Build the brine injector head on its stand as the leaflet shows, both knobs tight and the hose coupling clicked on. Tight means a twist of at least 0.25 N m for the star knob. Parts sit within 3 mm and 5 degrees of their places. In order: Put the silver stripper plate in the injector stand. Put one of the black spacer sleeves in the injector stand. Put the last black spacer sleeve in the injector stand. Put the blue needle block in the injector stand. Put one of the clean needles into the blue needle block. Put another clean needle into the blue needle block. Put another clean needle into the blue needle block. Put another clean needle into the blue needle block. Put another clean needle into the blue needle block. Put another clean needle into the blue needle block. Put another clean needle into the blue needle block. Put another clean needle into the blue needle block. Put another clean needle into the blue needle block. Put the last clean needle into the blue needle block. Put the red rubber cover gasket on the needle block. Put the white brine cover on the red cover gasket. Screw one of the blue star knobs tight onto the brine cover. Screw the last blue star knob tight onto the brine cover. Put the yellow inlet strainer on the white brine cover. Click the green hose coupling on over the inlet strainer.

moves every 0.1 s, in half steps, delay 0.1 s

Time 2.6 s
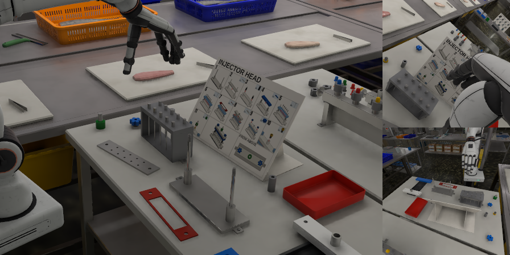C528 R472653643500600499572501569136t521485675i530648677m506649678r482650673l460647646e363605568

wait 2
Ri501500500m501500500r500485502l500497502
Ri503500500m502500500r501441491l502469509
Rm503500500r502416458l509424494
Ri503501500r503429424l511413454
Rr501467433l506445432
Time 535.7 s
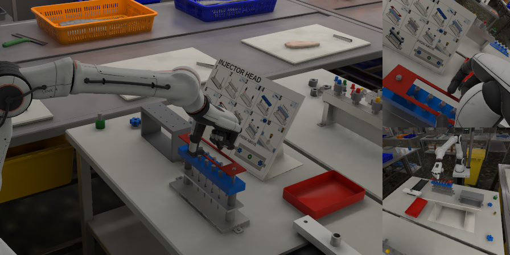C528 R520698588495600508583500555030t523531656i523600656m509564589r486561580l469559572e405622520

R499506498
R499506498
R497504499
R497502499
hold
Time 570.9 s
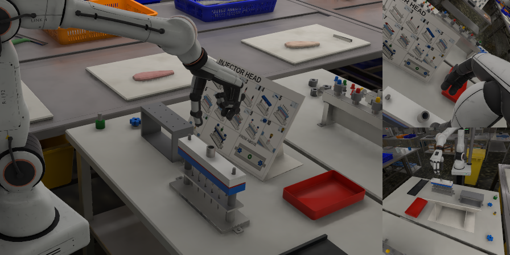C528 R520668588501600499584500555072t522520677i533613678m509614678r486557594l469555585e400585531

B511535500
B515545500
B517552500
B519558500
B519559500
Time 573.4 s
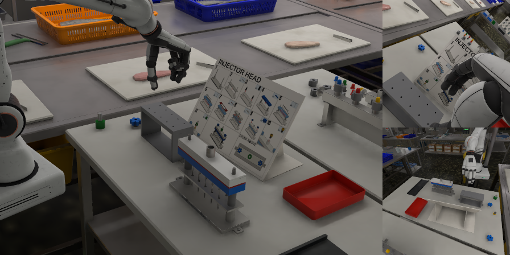C528 R484673660501600498567501574072t522520677i533613678m509613678r486557594l469555585e375585590

R468514551503476501500
R468512551503474501500
R467512549503476501500
R469514548501476502500m500499500
R469514553501474502500
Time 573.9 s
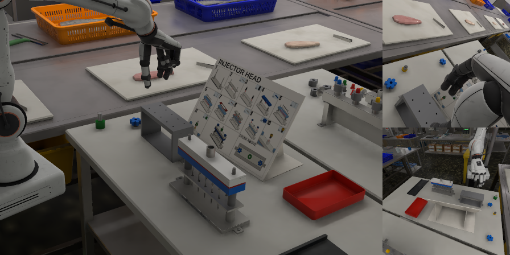C528 R476677674501600498547501588071t522520677i533612678m509613678r486557594l469555585e379585592

R469514553503476501500
R468512551503476501500
R467514549503476501500t500504500i500498500m500499500r500500499l501500499
R470514550503476501500t499500500i500499500m500501500r499500500l501500500
R472514549503476501500t499500500m500499500
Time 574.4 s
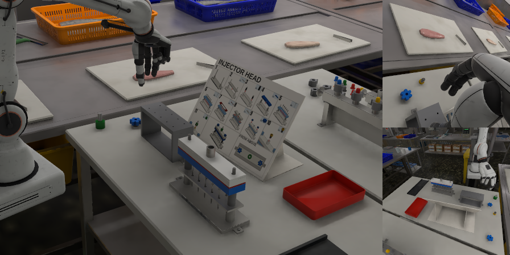C528 R467681689501600498525502597069t522521677i533612678m509612678r486557594l470555585e385586597

R471518547501476502500t500499500r500500501
R473528542501476502500
R477538535503480501500
R483552528503490501500
R488566524
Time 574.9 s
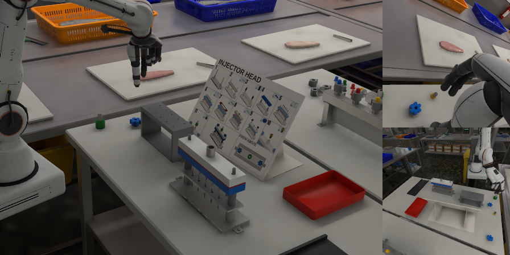C528 R460689701501600498503502600068t521522677i533611678m509611678r486557594l470555585e392588605

R494574517
R496580512
R498584511
R498582511
R498562505
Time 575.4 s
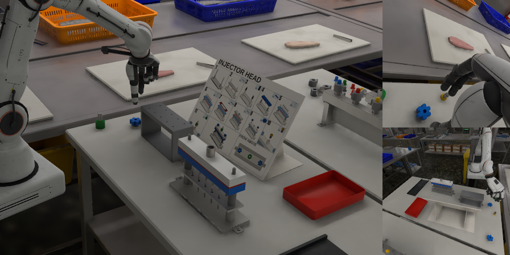C528 R458710707500600498501502600068t521522677i533611678m509611678r486557594l470555585e399592613

R498540501
R499518498
hold
hold
hold
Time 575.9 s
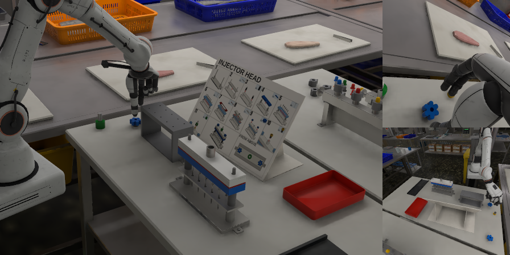C528 R457720708500600498502502600068t521522677i533611678m509611678r486557594l470555585e403594617

hold
hold
R499502498
R499506498
R497514499t500504500i500498500m500499500r500500499l500500499
R496518500502498499500t500502500r500499500l499500500
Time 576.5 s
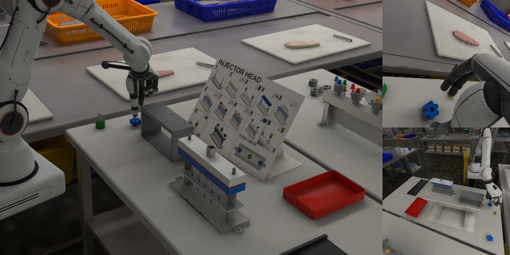C528 R457721708501600499502501600068t521522677i533611678m509611678r486557594l470555585e403594618

R496522500t500504500i500497500m500498500r500500499l500500499
R496522500t500501500r500500501l500500501
R496520500t500503499r499500500l501500500
R494520500t499500500
R496520500t500499500
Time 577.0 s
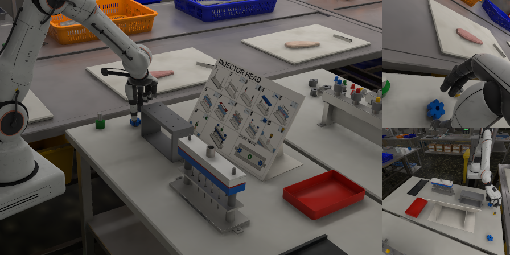C528 R456727709501600499501501600061t522526676i533608678m509609677r486557594l470555585e405596620

R498520501
R500520500r501500500
R499520498
R497514499
R497506499
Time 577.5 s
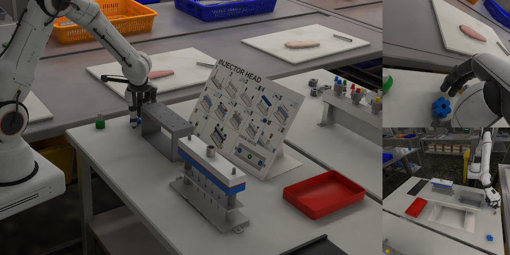C528 R456733709501600499501501600063t522525677i533608678m509609677r486557594l470555584e408598623

R499502498
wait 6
R499498496
hold
hold
hold
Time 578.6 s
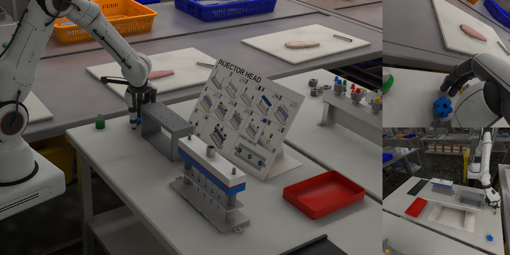C528 R456734709501600499501501600063t522525677i533608678m509609677r486557594l470555584e408598623

Rt500505500i500495500m500496501
hold
Ri500494500m500495500
Rt500504500i500494500m500494500
Rt500504500i500494500m500494500
Ri500494500m500495500
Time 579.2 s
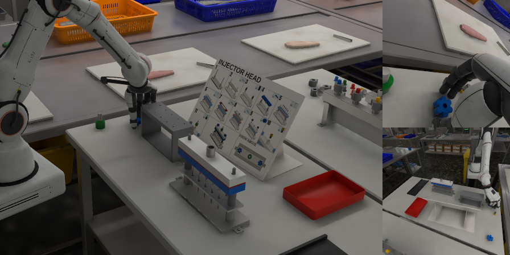C528 R456734709501600499501501600049t522530677i533600678m509602678r486557594l470555584e408598623

Rt499504500i500494500m500494500
Rt499504500i500494500m500494500
Rt500505500i500494500m500494500
Rt500505500i500494500m500494500
Rt500500499i500499500m500498500
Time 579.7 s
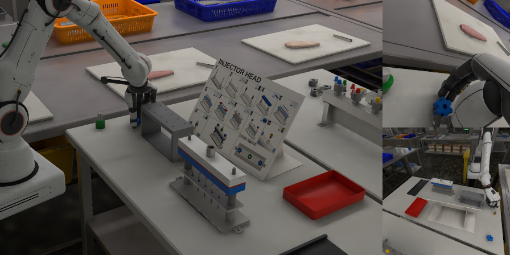C528 R456734709501600499501501600036t521536677i534592679m509593678r486557594l470555584e408598623

Rt500506499i500497499m500497499r500500499
Rt501512497i499495498m500496497r500500496l500500497
Rt501517497i499492498m500494497l501500496
Rr500500496l501501496
Ri499492498m499493498r500500496l501501496
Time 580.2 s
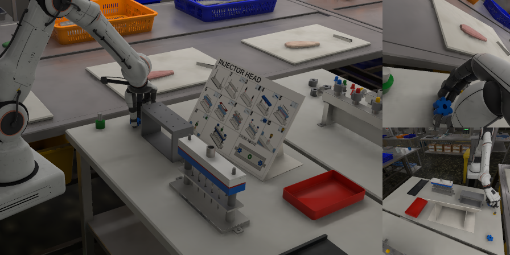C528 R456734709501600499501501600033t521537676i534591678m509592678r486557590l470555581e408598623

Rr500500496
Rr499501496l500501497
Rr499501496l500501497
R499496498
R499492496r500501496l500501497
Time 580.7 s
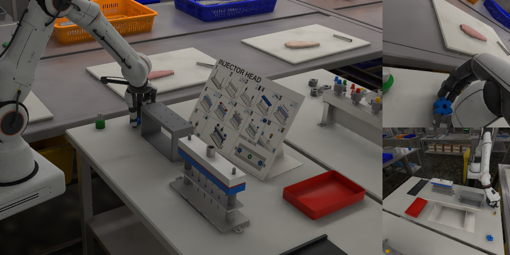C528 R456734709501600499501501600032t521537677i534591678m508592678r486557584l470557576e408598623

R501488497
R501484497
R500480500r500502498l500501498
R499478498
R499482498
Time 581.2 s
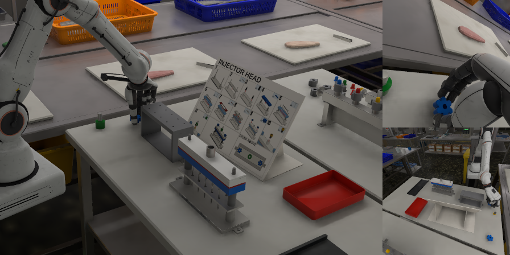C528 R456731709501600500501500600032t521538677i534591678m508592678r486559580l469559573e407597622

R499488498i499491497r499502499
R499492498
hold
hold
hold
R499482496
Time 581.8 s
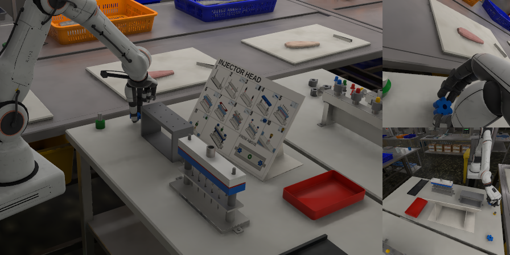C528 R456729709501600499501501600032t521537677i534590678m508591678r486561579l469559572e406596621

R497462497
R497436497
R497420497
R499414498
R501416497
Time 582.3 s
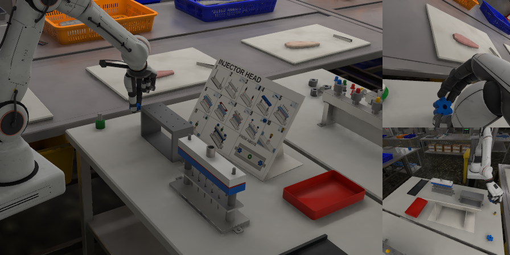C528 R456716709501600500501500600032t521537677i534590678m508591678r486561579l469559572e401593616

R501420491498498501500
R505422485
R510430475498498501500
R514438465498496501500
R519450450498494501500
